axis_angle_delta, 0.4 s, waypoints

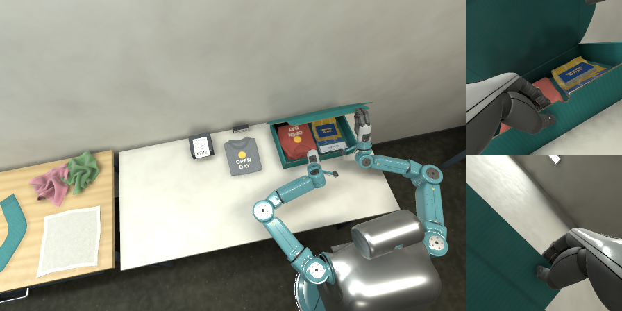R 740 -125 313, 99 -4 13, -13 0 99, 0, tips 17 47 120, 20 64 125, 3 60 127. L 665 41 59, 27 -30 -92, -96 -1 -28, 0, tips 16 -40 124, 23 -53 125, 4 -51 126. Base. Camera 170 503 1344, 43 -4 -90, -20 -98 -5

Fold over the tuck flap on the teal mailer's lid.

right position: 0.3 0.0 0.2; rotation: 0.07 -0.94 -0.32 0.3; thumb: 0.2 0.6 -0.2; index: 0.0 -0.9 -0.3; middle: 0.1 -1.3 -0.6
left position: -0.3 0.0 0.1; rotation: -0.44 -0.64 -0.63 0.1; gripper: 0.0; thumb: 0.2 -2.3 -1.1; index: -0.3 1.4 -0.7; middle: 0.0 1.0 -0.6
base: 0.0 0.0 0.0
